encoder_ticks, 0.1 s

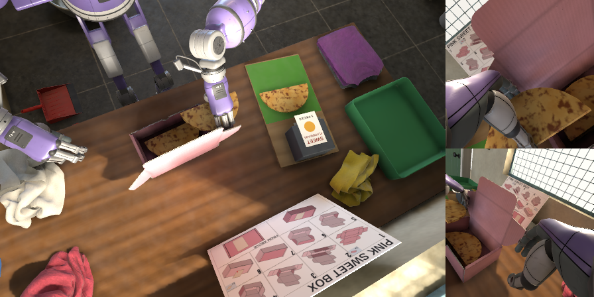R joints 103 77 -61 112 96 -54 13, 517 -243 220, 5 31 -95, 90 40 17, 40, tips 15 19 124, 23 74 125, 6 74 125, -10 40 66. L joints 107 46 -75 110 52 -79 59, 567 134 129, -1 0 -100, -100 8 1, 92, tips 15 9 124, 21 -98 125, 4 -98 126, -13 -95 121. Torso joints 374. Base. Camera 823 -44 843, -20 20 -96, 47 88 8
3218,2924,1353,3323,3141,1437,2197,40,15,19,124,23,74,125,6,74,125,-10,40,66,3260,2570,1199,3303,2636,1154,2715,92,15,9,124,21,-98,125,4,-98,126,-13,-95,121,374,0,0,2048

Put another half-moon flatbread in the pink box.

3216,2924,1352,3323,3141,1440,2196,41,15,19,124,23,75,125,6,74,125,-10,40,66,3269,2467,1186,3288,2599,1087,2801,78,14,-9,128,20,-86,127,4,-94,126,-13,-93,121,375,0,0,2048
